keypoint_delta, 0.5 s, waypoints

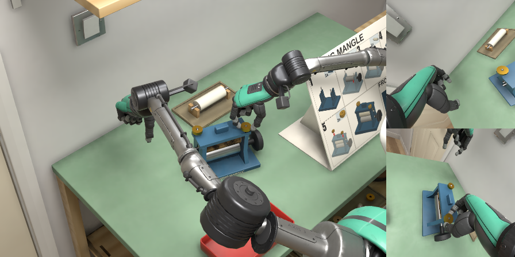R 143 1012 1043, 2 100 0, -98 2 21, 11, tips 16 29 124, 15 65 125, 7 45 62, -10 43 56, -22 41 51. L -114 955 972, 0 100 0, 43 0 -90, 32, tips 15 -15 124, 15 -79 125, 6 -44 74, -10 -40 66, -22 -39 60. Base. Camera 1967, 0 70 71, 100 -1 0

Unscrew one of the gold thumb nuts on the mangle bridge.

R500500500507499499493499502t500494500i500504500m500499503r500498502l500499502 L500500500498500504502500496t500500500i500500500m500500500r500500500l500500500 B500500500
